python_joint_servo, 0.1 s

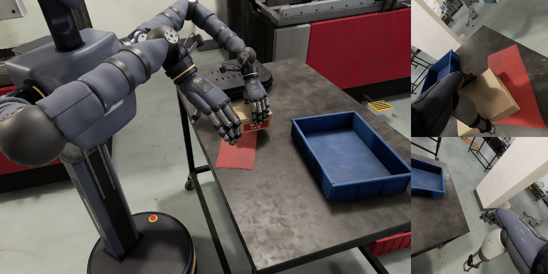R joints 109 18 -85 106 -106 94 -93, 493 16 1197, 0 0 -100, 100 0 0, 96, tips 15 -12 123, 21 106 124, 4 106 125, -13 107 122, -28 104 102. L joints 34 102 -63 107 130 -35 -65, 382 454 941, 0 0 -100, -71 70 0, 96, tips 15 12 123, 21 -107 123, 4 -101 125, -13 -101 122, -28 -105 101. Torso joints 747. Camera 810 -461 1616, -46 64 -61, 84 54 -8
right.servo_j([1.908, 0.312, -1.476, 1.854, -1.853, 1.649, -1.625])
right.gripper.move(0.096)
right.move_thumb(0.015, -0.012, 0.123)
right.move_index(0.021, 0.106, 0.124)
right.move_middle(0.004, 0.106, 0.125)
right.move_ring(-0.013, 0.107, 0.122)
right.move_little(-0.028, 0.104, 0.102)
left.servo_j([0.590, 1.772, -1.106, 1.863, 2.276, -0.613, -1.129])
left.gripper.move(0.096)
left.move_thumb(0.015, 0.012, 0.123)
left.move_index(0.021, -0.107, 0.123)
left.move_middle(0.004, -0.101, 0.125)
left.move_ring(-0.013, -0.101, 0.122)
left.move_little(-0.028, -0.105, 0.101)
torso.move(0.747)

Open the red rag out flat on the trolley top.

left.servo_j([0.634, 1.765, -1.152, 1.714, 2.397, -0.719, -1.297])
left.gripper.move(0.085)
left.move_thumb(0.014, -0.019, 0.127)
left.move_index(0.020, -0.082, 0.128)
left.move_middle(0.004, -0.097, 0.125)
left.move_ring(-0.012, -0.097, 0.123)
left.move_little(-0.028, -0.106, 0.101)
